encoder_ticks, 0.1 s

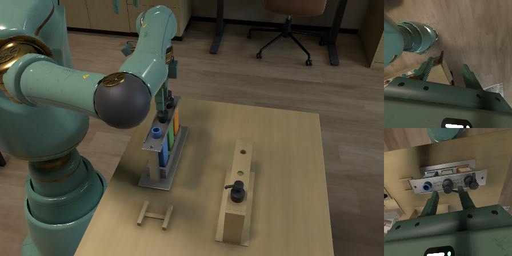R joints 115 53 -98 129 -112 107 -119, 369 -203 210, 0 0 -100, 35 94 0, 47. L joints -20 134 47 129 158 -99 33, 331 236 293, -7 11 -99, 86 51 0, 68. Torso joints 330. Base. Camera 265 -966 776, 18 73 -66, 97 -24 0
3355,2654,938,3516,776,3268,695,47,1822,3574,2587,3511,3844,923,2418,68,330,0,0,2048

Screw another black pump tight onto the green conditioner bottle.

3358,2653,908,3521,776,3238,455,47,1822,3574,2587,3511,3844,923,2418,68,330,0,0,2048
